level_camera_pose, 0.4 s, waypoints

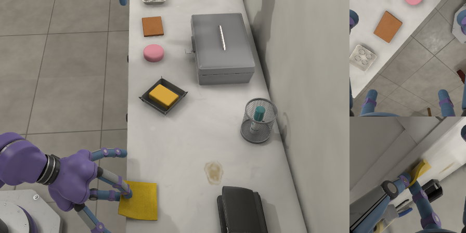R -130 822 380, 70 71 4, 71 -70 4, 0, tips 0 -6 182, 115 0 177, 0 13 182, -115 0 177. L -141 627 978, 0 100 0, -2 0 -100, 195, tips 0 110 179, 110 0 179, 0 -110 179, -110 0 179. Camera 1650, 0 80 60, 100 0 0
R467706345570571504571430504000t500500500i500500500m500500500r500500500 L465657495500600500498500400195t500500500i500500500m500500500r500500500

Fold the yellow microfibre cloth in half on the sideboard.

R468705345564577504576436505000t500514493m500481489
